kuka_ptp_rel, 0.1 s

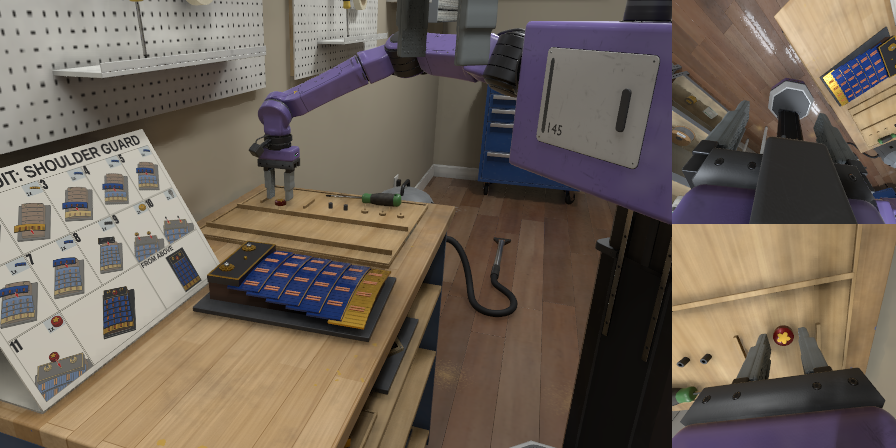R joints 113 79 36 65 87 75 -91, 420 -662 36, 0 0 -100, 76 -65 0, 40. L joints 165 8 22 85 19 -101 53, 485 157 434, 0 0 -100, 0 -100 0, 94. Torso joints 741. Base. Camera 762 610 462, -34 -87 -36, -93 36 1

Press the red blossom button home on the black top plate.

R: PTP_REL {A1 -0.57, A2 -0.26, A3 0.01, A4 -0.28, A5 0.62, A6 -0.48, A7 -0.04}
